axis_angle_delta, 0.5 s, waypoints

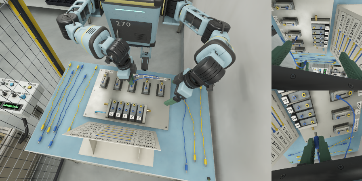R 520 73 282, 0 25 -97, -100 3 1, 11. L 589 261 341, -9 -39 -92, 97 -25 1, 110. Base. Camera 945 153 911, -51 -7 -86, -15 99 1

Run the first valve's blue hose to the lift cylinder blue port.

right position: 5.9 4.7 -5.9; rotation: 0.96 -0.08 -0.27 19.9; gripper: 0.0
left position: 3.6 -0.2 0.6; rotation: 0.96 -0.28 -0.07 1.8
